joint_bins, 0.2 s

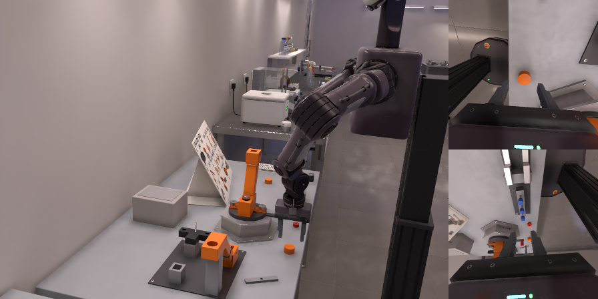R joints 76 73 -110 123 -41 6 37, 326 -152 982, -4 57 -82, -100 -8 -1, 31. L joints 69 69 -124 120 -37 -25 43, 261 239 867, 1 -15 -99, 100 9 0, 60. Torso joints 878. Base. Camera 43 1473 1525, 34 -90 -29, -93 -36 4

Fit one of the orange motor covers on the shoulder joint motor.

128 128 128 128 128 128 128 71 119 118 127 117 138 128 125 125 128 128 128 128
